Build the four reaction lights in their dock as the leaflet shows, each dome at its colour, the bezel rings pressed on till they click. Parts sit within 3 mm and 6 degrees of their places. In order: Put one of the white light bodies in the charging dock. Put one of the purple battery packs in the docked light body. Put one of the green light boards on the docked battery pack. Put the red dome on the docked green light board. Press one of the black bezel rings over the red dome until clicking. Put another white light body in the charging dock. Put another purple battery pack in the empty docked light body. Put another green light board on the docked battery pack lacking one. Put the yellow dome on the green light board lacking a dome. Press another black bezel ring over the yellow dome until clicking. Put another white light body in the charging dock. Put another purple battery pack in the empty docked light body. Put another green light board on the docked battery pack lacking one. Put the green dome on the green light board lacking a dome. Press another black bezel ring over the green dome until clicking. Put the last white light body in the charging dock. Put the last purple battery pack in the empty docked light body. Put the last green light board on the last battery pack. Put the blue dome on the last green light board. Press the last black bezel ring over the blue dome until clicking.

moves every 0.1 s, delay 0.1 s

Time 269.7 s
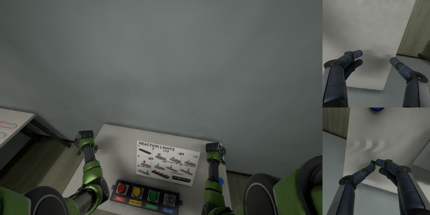C549 R597728327505600504404506473003t500489644i512507645m488513646e553657242 L367721341499600500400499510062t500540645i512461647m488461647e429653264

R457475448498494499500 L529500543
R457475449499493499500 L521500529500501499500
R460476452499492499500 L512499515500501500500
R461479457499491500500
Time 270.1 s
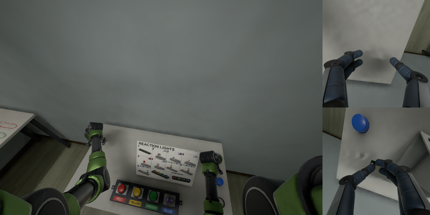C549 R583721311507600502406508467003t500489644i512507645m488512646e550654222 L376721355500600500401500511062t500540645i512461647m488461647e428649274

R460482461500491501500
R457485465500489502500
R455487469501488502500
R449490475501487502500
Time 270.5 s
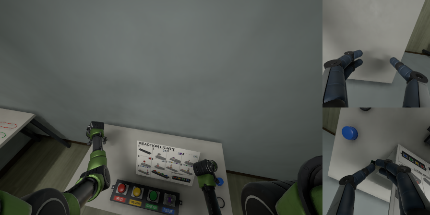C549 R570715300507600503410507457003t500489644i512507645m488513646e556648207 L377721356500600500401500512062t500540645i512461647m488461647e428649276

R443494482501487503500i500497499m500487495
R435498489500486503500
R428500497500486504500
R423502503501485504500
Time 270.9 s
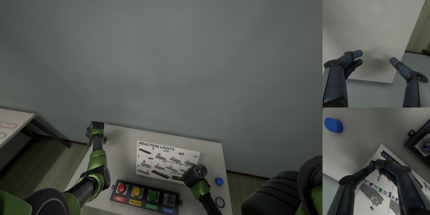C549 R551713294504600505417506444003t500489644i512507645m488513646e575645206 L377721356500600500401500512062t500540645i512461647m488461647e428648277

R419503506501485504500
R418504508500485504500
R418505508500486503500
R420504509500486503500
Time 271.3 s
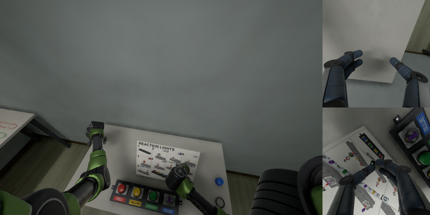C549 R526714296500600507427504431003t500489644i512507645m488513646e580650224 L377721356500600500401500512062t500540645i512461647m488461647e428648276

R422504511500486504500
R425503512500487504500 L500499499
R428503512500487504500
R436503510500489503500
